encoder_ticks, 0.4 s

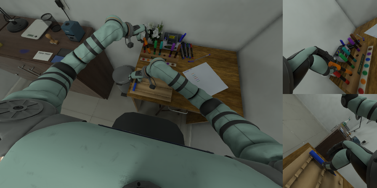R joints 47 12 -52 93 76 -72 -4, 385 130 54, 0 15 -99, 1 99 15, 24, tips 13 21 105, 18 58 106, 3 57 106. L joints 47 43 -32 98 66 -55 25, 602 117 177, 27 -27 -93, -75 54 -38, 11, tips 13 -26 104, 20 -49 105, 5 -50 105. Torso joints 230. Base. Camera 126 16 577, 33 11 -94, 22 -97 -3
2583,2185,1461,3105,2910,1230,2000,24,13,21,105,18,58,106,3,57,106,2588,2539,1686,3162,2805,1425,2332,11,13,-26,104,20,-49,105,5,-50,105,230,0,0,2048

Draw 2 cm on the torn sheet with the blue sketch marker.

2580,2182,1459,3097,2907,1236,1991,17,13,27,104,18,54,105,3,55,105,2579,2533,1686,3171,2771,1428,2340,0,13,-30,103,20,-47,104,5,-49,105,230,0,0,2048
